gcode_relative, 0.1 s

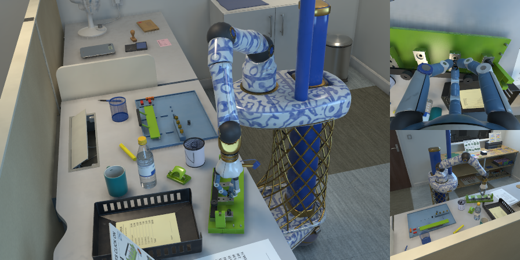R 322 436 79, 2 -1 -100, 68 73 1, 10, tips 0 -13 147, 12 6 146, -11 7 147. Base. Camera 635 1588 1106, -15 -83 -54, -97 22 -6

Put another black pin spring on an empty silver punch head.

G91 G1 X0.2 Y-0.3 Z-1.0 A-0.8 B-2.4 C0.4 S0.0
